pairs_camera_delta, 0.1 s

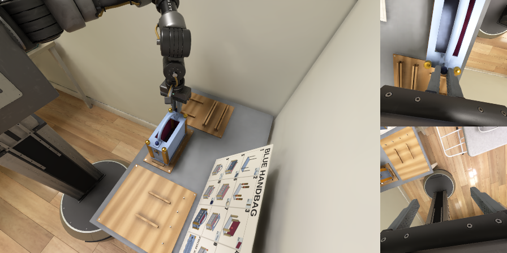R -405 153 222, -2 57 82, -53 69 -50, 110. L -56 -77 733, -2 58 82, -90 -36 23, 14. Camera 735, 2 -57 -82

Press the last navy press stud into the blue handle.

R: position x=+0 y=-1 z=+0 rotation rx=-0.1 ry=+0.0 rz=+0.0 | L: position x=+0 y=+0 z=+0 rotation rx=+0.0 ry=+0.0 rz=+0.1 grip=-14
